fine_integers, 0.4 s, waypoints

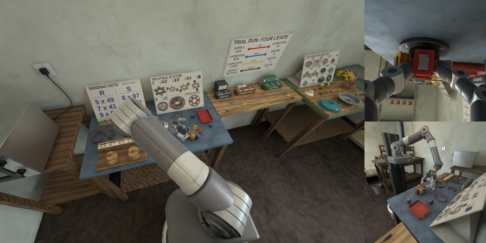R 579 0 61, 5 -78 -62, 100 7 -2, 33, tips 0 -30 175, 30 95 176, 0 26 177, -30 95 176. Base. Camera 16 142 870, 63 -13 -77, -20 -98 0
57901,1,6065,16050,17461,-7991,3322,0,-3022,17517,3034,9522,17554,0,2630,17750,-3034,9542,17559,0,0,0

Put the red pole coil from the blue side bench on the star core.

57844,-92,7860,16208,17482,-7827,3446,0,-3111,17535,3034,9843,17445,0,2687,17747,-3034,9864,17399,-1,-1,0
